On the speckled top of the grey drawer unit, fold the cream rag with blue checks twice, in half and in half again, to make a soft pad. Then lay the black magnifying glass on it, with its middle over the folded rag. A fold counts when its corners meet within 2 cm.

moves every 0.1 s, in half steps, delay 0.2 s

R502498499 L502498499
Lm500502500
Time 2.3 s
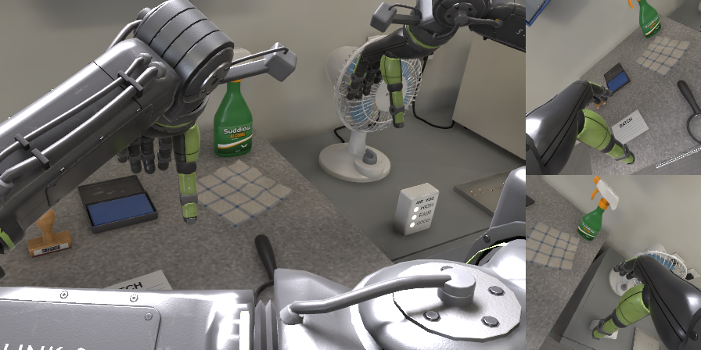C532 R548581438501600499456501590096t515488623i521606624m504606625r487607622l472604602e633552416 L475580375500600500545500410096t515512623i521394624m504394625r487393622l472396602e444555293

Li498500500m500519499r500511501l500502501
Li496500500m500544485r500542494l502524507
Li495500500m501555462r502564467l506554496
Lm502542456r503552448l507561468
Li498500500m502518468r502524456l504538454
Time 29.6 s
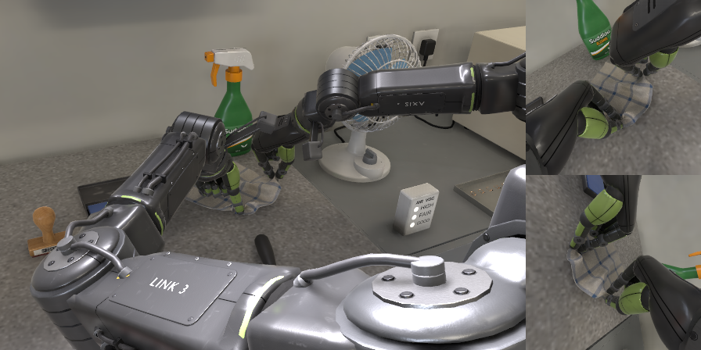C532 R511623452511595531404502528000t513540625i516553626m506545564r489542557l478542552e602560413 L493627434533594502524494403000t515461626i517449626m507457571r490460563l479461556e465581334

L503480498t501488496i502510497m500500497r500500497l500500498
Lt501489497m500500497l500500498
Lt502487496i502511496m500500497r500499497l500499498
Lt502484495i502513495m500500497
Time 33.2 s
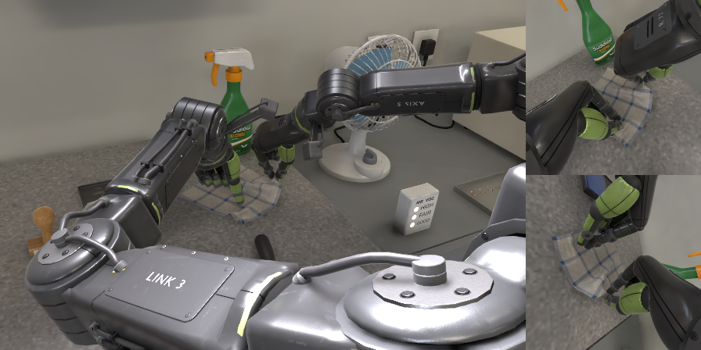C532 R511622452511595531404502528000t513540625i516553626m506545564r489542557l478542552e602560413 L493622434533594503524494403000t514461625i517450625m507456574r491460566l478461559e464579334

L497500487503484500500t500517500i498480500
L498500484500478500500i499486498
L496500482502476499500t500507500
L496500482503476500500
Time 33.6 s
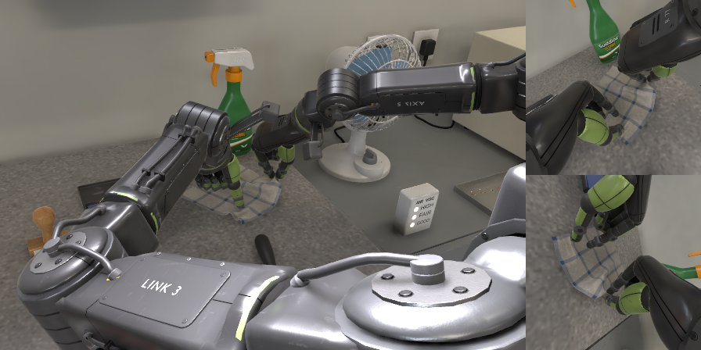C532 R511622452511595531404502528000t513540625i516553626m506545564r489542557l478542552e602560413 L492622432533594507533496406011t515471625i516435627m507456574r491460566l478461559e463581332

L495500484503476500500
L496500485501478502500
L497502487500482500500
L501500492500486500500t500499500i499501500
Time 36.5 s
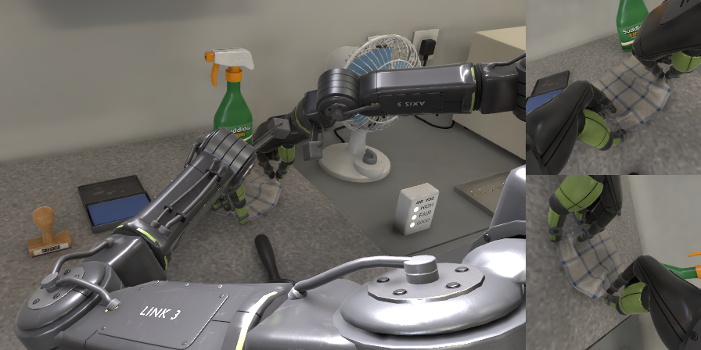C532 R511622452511594531404502528000t513540625i516553626m506545564r489542557l478542552e602560413 L491627429528594520559499419019t515478625i515430625m507456574r491460566l478461559e463587327

Lt499500500i500495500
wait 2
Lt500495500i500503500
Li500504500
L503508500497500500500
L503508500t500494500i500505500
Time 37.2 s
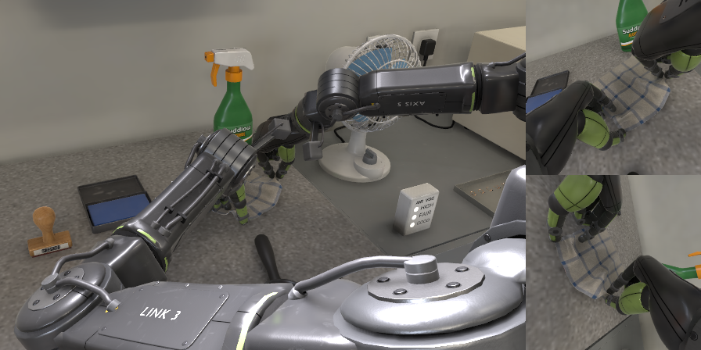C532 R511622452511594531404502528000t513540625i516553626m506545564r489542557l478542552e602560413 L492627428529594520559499419019t515477625i515429625m507456574r491460566l478461559e463587327

L503508498t499495500i500504500
L503508498t499495500i500504500
L503508498496500498500t499495500i500505500
L503508498495500497500t499495500i500505500
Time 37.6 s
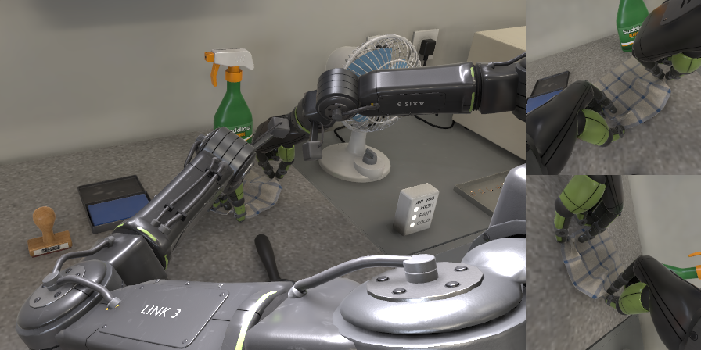C532 R511622452511595531404502528000t513540625i516553626m506545564r489542557l478542552e602560413 L491627429528594519559499419012t516471625i515432626m507456574r491460566l478461559e463586328

L503508498495500497500t500495500i500506500
L505510496495500497500t500494500i500507500
L505510496495500497500t500494499i500508499
L506510495493500498500t500494499i501509499
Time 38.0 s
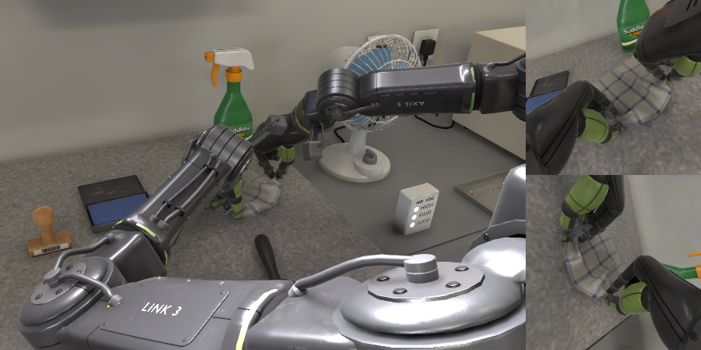C532 R511622452511595531404502528000t513540625i516553626m506545564r489542557l478542552e602560413 L491627429530594518559497419005t515466625i515434626m507456574r491460566l478461559e463586328

L505510494492500496500t500495500i501509499
L503508495i501507500
Lt500495500i501507500
Lt500494499i501508499
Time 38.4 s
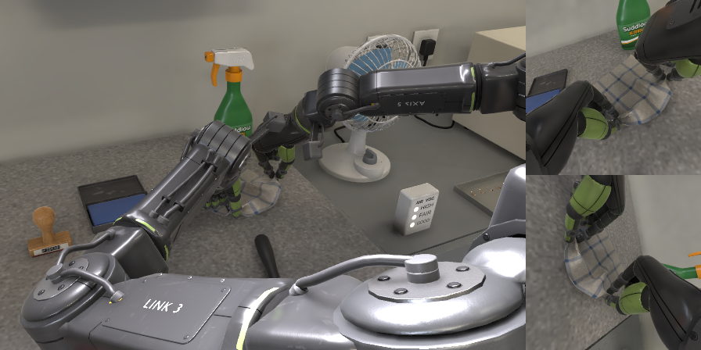C532 R511622452511595531404502528000t513540625i516553626m506545564r489542557l478542552e602560413 L491627430531594516559494419000t515459624i516441626m507456574r491460566l478461559e464586329

Li501509498
hold
Lt501487495i502515495m500500499r500499498l501500499
Lt502481492i504521492m500500497r500500497l501500497
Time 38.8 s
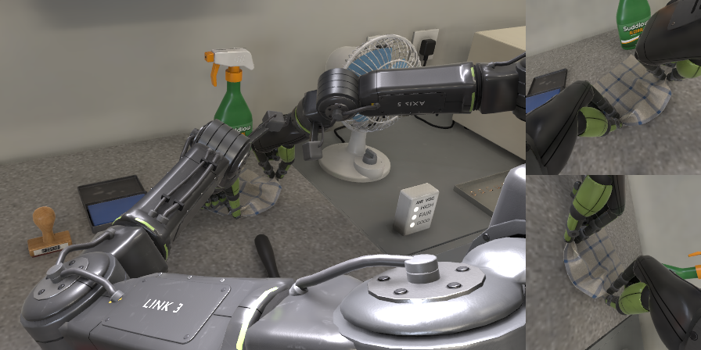C532 R511622452511595531404502528000t513540625i516553626m506545564r489542557l478542552e602560413 L491627430532594515559493420000t515460626i516444627m507456574r491460566l478461559e464585330

L503506495t502478491i504523491
L502504496t502478492m500500497r500500497
Lm500500497r499500497l501499498
L502502496m500500497l501499498
Lm500500497r500500497l500499498
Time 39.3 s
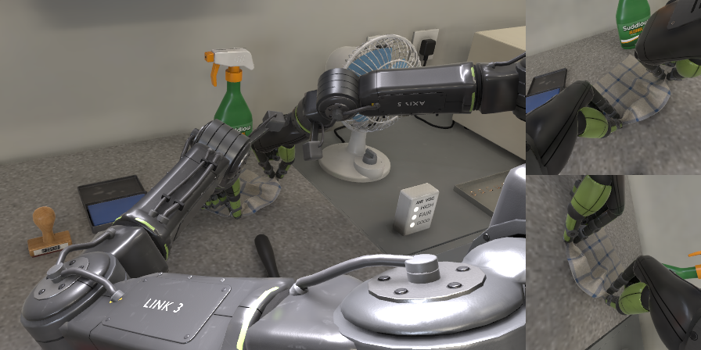C532 R511622452511595531404502528000t513540625i516553626m506545564r489542557l478542552e602560413 L491627429532594515559493420000t515460625i516446626m507456571r491460563l479461557e464585330

Lm500500497l500500498
Lm500500497r500499497l500500498
Lm500500497l500499498
Lr500499498l500499498
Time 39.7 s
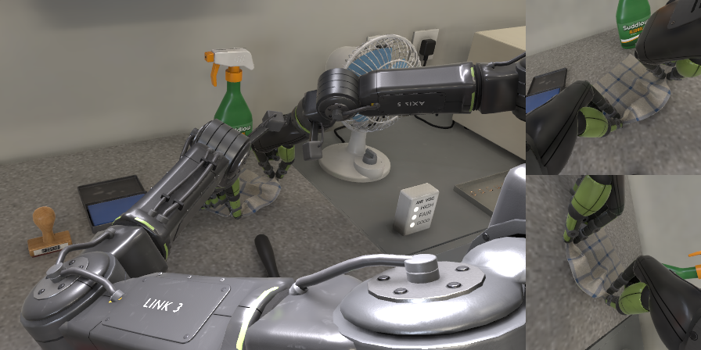C532 R511622452511595531404502528000t513540625i516553626m506545564r489542557l478542552e602560413 L491627429532594515559492420000t516460626i517446626m507456567r490460560l479460554e464585330

Lm500499498
L502500496r500499499l500499499
L502496496
L500492497r499499499
L502486499t501481493i502519493r499499499
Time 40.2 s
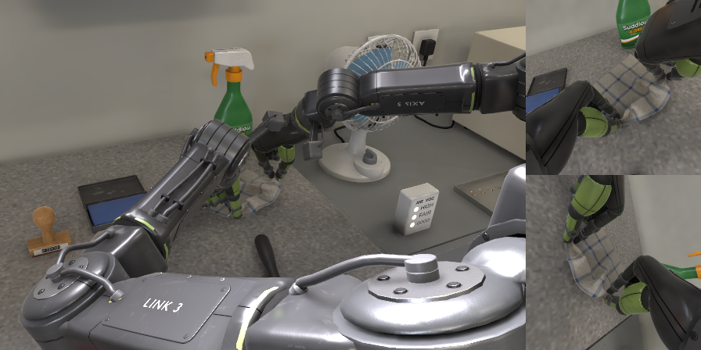C532 R511622452511595531404502528000t513540625i516553626m506545564r489542557l478542552e602560413 L491627429532594515559492420000t516460626i517446626m507456563r490459557l479459552e464585329

L502482499t500486495i501513495
L502482499t499488496i498512496
L502484499t503489497i495508497
L503484498i500509497
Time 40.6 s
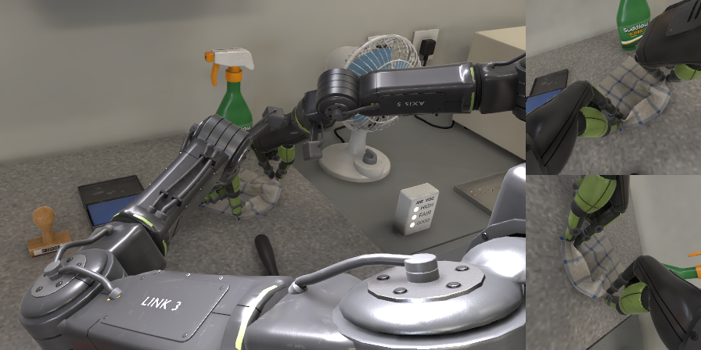C532 R511622452511595531404502528000t513540625i516553626m506545564r489542557l478542552e602560413 L491626429532594514559492420000t516459625i523448626m507455563r490458556l478458551e463585330

L502488499
hold
L502496499
Lm500500501
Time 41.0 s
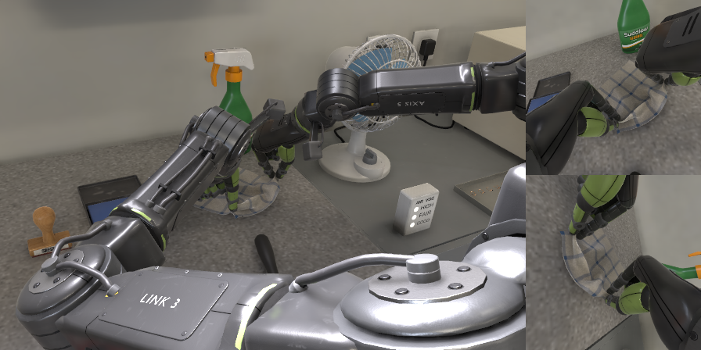C532 R511622452511595531404502528000t513540625i516553626m506545564r489542557l478542552e602560413 L491623429532594514559492420000t509457624i517449626m507455563r490458556l478458551e463584330

hold
hold
R503480495 L499482496501500502500
R505462494 L497464492505500503500
R507450489 L497454490506502505500
